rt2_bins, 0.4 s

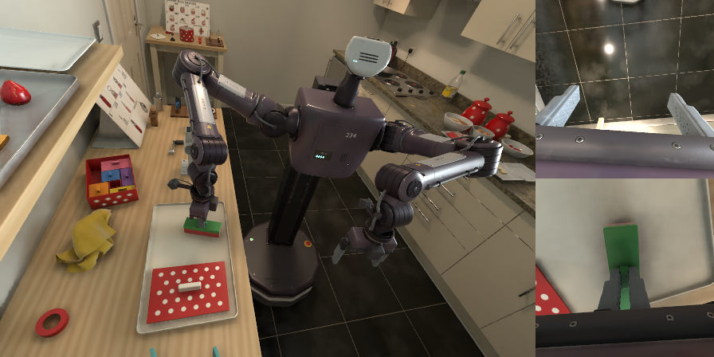R 333 -426 58, -1 0 -100, -100 9 1, 9. L 488 27 144, 0 0 -100, 0 100 0, 110. Base. Camera 855 -338 739, -74 13 -66, 2 99 17

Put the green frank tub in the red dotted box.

0 128 128 133 128 128 128 255 128 128 128 128 128 128 0 128 128 128
